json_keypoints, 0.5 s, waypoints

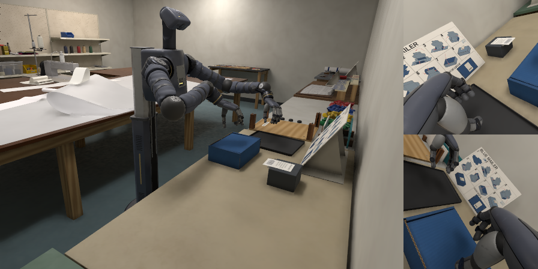R 443 -135 965, 21 -2 -98, 95 23 20, 56, tips 15 4 126, 19 92 127, 4 58 112, -13 62 115, -26 71 108. L 612 82 940, -6 -34 -94, -70 69 -20, 39, tips 15 -20 124, 21 -74 125, 4 -74 125, -13 -75 122, -27 -77 109. Base. Camera 619 -1375 1347, -25 91 -34, 96 27 3
{"right": {"points": [418.4, -132.4, 1082.1, 407.4, -144.0, 957.3, 479.5, -126.4, 972.3], "thumb": [14.7, 4.2, 126.1], "index": [18.6, 91.8, 127.1], "middle": [4.5, 58.1, 112.1], "ring": [-13.4, 62.2, 114.6], "little": [-26.0, 70.5, 107.9]}, "left": {"points": [620.1, 122.1, 1052.7, 591.7, 102.2, 934.0, 633.2, 61.4, 945.8], "thumb": [15.0, -19.5, 124.5], "index": [20.8, -73.7, 125.4], "middle": [3.8, -74.0, 125.0], "ring": [-12.7, -74.6, 121.7], "little": [-27.3, -76.8, 109.2]}, "base": [0.0, 0.0, 0.000]}

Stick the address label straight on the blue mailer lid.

{"right": {"points": [418.8, -131.6, 1081.9, 400.3, -145.2, 955.7, 486.9, -124.4, 973.4], "thumb": [14.8, -11.4, 123.3], "index": [15.1, 104.9, 124.3], "middle": [6.3, 43.5, 74.0], "ring": [-10.1, 40.6, 70.1], "little": [-21.4, 38.6, 60.9]}, "left": {"points": [619.9, 122.0, 1052.7, 591.7, 102.5, 933.9, 633.3, 61.4, 945.7], "thumb": [14.8, -19.5, 124.6], "index": [20.8, -73.3, 125.6], "middle": [3.8, -74.7, 125.2], "ring": [-12.7, -74.2, 121.7], "little": [-27.0, -76.6, 109.5]}}
